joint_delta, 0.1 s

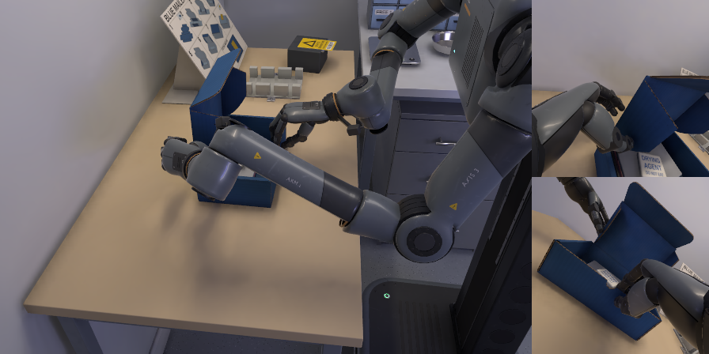R joints 27 45 -77 121 -29 -76 92, 476 -33 64, 44 3 -90, 89 5 44, 0, tips 16 43 121, 24 56 125, 6 55 124, -13 55 122. L joints 20 16 -2 95 63 -62 25, 640 107 137, -5 -86 -51, -100 7 -2, 51, tips 15 -11 124, 26 -78 125, 6 -79 125, -15 -79 121. Torso joints 677. Base. Camera 349 865 699, 14 -76 -63, -99 -16 -3

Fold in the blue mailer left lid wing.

R498496496482499510508500t505527486i498478490m500490495r501492497 L510485485492474517522501t504500500i500501500r500500500
